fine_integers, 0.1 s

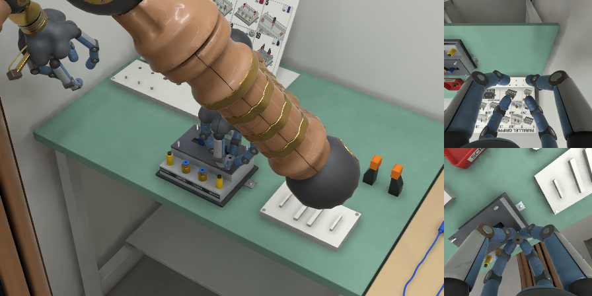R 495 -66 95, 0 0 -100, -95 -31 0, 18, tips 0 -20 177, 19 -1 178, 1 18 177, -18 -1 178. L 380 303 221, 46 7 -88, -72 61 -33, 50, tips 0 35 179, 35 0 179, 0 -35 179, -34 0 179. Base. Camera -348 -800 1102, 56 50 -66, 67 -74 0
49498,-6620,9498,25443,-18389,-16,1805,0,-1969,17724,1915,-93,17762,67,1796,17739,-1767,-59,17752,38032,30311,22104,-11938,23923,-2093,4980,0,3479,17918,3503,0,17893,0,-3461,17887,-3411,1,17871,0,0,0

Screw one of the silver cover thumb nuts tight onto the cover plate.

49457,-6638,9332,25445,-18389,-15,359,0,-1047,17206,409,-171,16918,-133,496,17039,-267,41,16852,38034,30313,22104,-11938,23922,-2095,4911,0,3450,17833,3486,0,17849,0,-3442,17844,-3443,1,17844,3,5,3
